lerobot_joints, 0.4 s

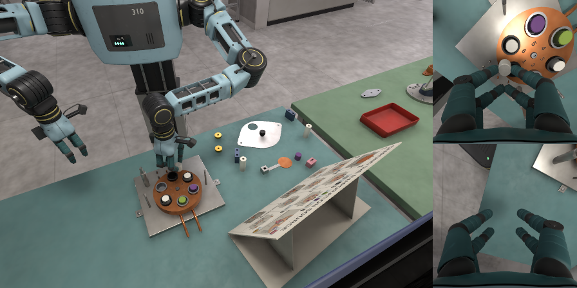R joints 109 51 -119 116 94 -73 19, 424 -195 1029, 0 0 -100, 74 67 0, 38, tips 18 -27 131, 19 27 131, -19 28 131, -19 -27 131. L joints 63 31 -79 99 -113 91 45, 446 89 953, -1 0 -100, 94 -34 -1, 17, tips 19 16 130, 19 -17 130, -19 -6 127, -19 6 127. Torso joints 804. Base. Camera 955 197 1555, -69 5 -72, 11 99 -3
{"right_j1.pos": 108.5, "right_j2.pos": 51.4, "right_j3.pos": -118.7, "right_j4.pos": 115.9, "right_j5.pos": 94.4, "right_j6.pos": -72.5, "right_j7.pos": 19.0, "right_grip.pos": 34, "right_thumb_x.pos": 18.4, "right_thumb_y.pos": -27.3, "right_thumb_z.pos": 131.2, "right_index_x.pos": 18.6, "right_index_y.pos": 27.4, "right_index_z.pos": 130.8, "right_middle_x.pos": -18.6, "right_middle_y.pos": 27.5, "right_middle_z.pos": 130.9, "right_ring_x.pos": -18.6, "right_ring_y.pos": -27.5, "right_ring_z.pos": 131.2, "left_j1.pos": 63.1, "left_j2.pos": 31.2, "left_j3.pos": -78.7, "left_j4.pos": 98.8, "left_j5.pos": -112.7, "left_j6.pos": 90.6, "left_j7.pos": 45.2, "left_grip.pos": 15, "left_thumb_x.pos": 18.6, "left_thumb_y.pos": 16.0, "left_thumb_z.pos": 130.2, "left_index_x.pos": 18.6, "left_index_y.pos": -16.9, "left_index_z.pos": 130.5, "left_middle_x.pos": -18.6, "left_middle_y.pos": -6.5, "left_middle_z.pos": 126.8, "left_ring_x.pos": -18.6, "left_ring_y.pos": 6.0, "left_ring_z.pos": 127.3, "t1.pos": 803.9, "forward.pos": 0.0, "left.pos": 0.0, "turn_left.pos": 0.0}

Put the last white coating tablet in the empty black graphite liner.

{"right_j1.pos": 108.5, "right_j2.pos": 51.5, "right_j3.pos": -118.7, "right_j4.pos": 116.0, "right_j5.pos": 94.5, "right_j6.pos": -72.5, "right_j7.pos": 19.0, "right_grip.pos": 35, "right_thumb_x.pos": 18.3, "right_thumb_y.pos": -27.2, "right_thumb_z.pos": 131.2, "right_index_x.pos": 18.6, "right_index_y.pos": 28.2, "right_index_z.pos": 131.2, "right_middle_x.pos": -18.6, "right_middle_y.pos": 27.8, "right_middle_z.pos": 130.9, "right_ring_x.pos": -18.6, "right_ring_y.pos": -27.3, "right_ring_z.pos": 131.2, "left_j1.pos": 61.9, "left_j2.pos": 24.8, "left_j3.pos": -80.7, "left_j4.pos": 91.0, "left_j5.pos": -115.5, "left_j6.pos": 87.2, "left_j7.pos": 44.4, "left_grip.pos": 2, "left_thumb_x.pos": 18.6, "left_thumb_y.pos": 6.8, "left_thumb_z.pos": 127.1, "left_index_x.pos": 18.6, "left_index_y.pos": -1.8, "left_index_z.pos": 124.9, "left_middle_x.pos": -18.6, "left_middle_y.pos": -1.7, "left_middle_z.pos": 124.7, "left_ring_x.pos": -18.6, "left_ring_y.pos": 2.0, "left_ring_z.pos": 125.5, "t1.pos": 804.0, "forward.pos": 0.0, "left.pos": 0.2, "turn_left.pos": 0.0}
